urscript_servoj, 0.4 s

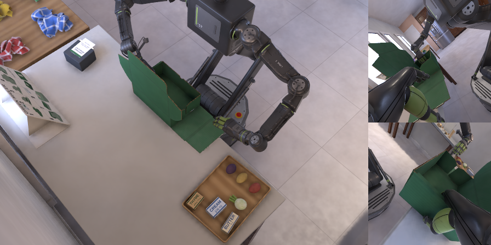R joints 67 49 -83 107 99 -56 -49, 400 -108 797, 4 0 -100, -12 99 0, 2, tips 18 39 123, 22 58 125, 3 56 123, -12 55 120, -27 56 108. L joints 63 84 -86 83 155 -81 -114, 345 380 842, 3 -45 -89, 3 89 -45, 96, tips 15 12 123, 20 -102 125, 4 -106 125, -13 -107 122, -27 -101 104. Torso joints 352. Base. Camera 1149 892 2506, -36 -35 -87, -72 70 1
servoj([1.1765, 0.8592, -1.4450, 1.8648, 1.7200, -0.9808, -0.8543]) # right
rq_move(248) # right
set_thumb([0.018, 0.039, 0.123]) # right
set_index([0.022, 0.058, 0.125]) # right
set_middle([0.003, 0.056, 0.123]) # right
set_ring([-0.012, 0.055, 0.120]) # right
set_little([-0.027, 0.056, 0.108]) # right
servoj([1.0924, 1.4643, -1.4953, 1.4412, 2.7095, -1.4147, -1.9907]) # left
rq_move(0) # left
set_thumb([0.015, 0.012, 0.123]) # left
set_index([0.020, -0.102, 0.125]) # left
set_middle([0.004, -0.106, 0.125]) # left
set_ring([-0.013, -0.107, 0.122]) # left
set_little([-0.027, -0.101, 0.104]) # left
set_torso([0.352])
set_base([0.000, 0.000, 0.0000])

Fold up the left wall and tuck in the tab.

servoj([1.1685, 0.8629, -1.4469, 1.8693, 1.7215, -0.9771, -0.8574]) # right
rq_move(255) # right
set_thumb([0.020, 0.076, 0.100]) # right
set_index([0.020, 0.034, 0.113]) # right
set_middle([0.004, 0.047, 0.119]) # right
set_ring([-0.012, 0.052, 0.119]) # right
servoj([0.9794, 1.5230, -1.5471, 1.3509, 2.7551, -1.5010, -2.2034]) # left
set_index([0.021, -0.105, 0.124]) # left
set_ring([-0.013, -0.106, 0.122]) # left
set_little([-0.028, -0.104, 0.102]) # left
set_base([0.000, 0.000, 0.0002])
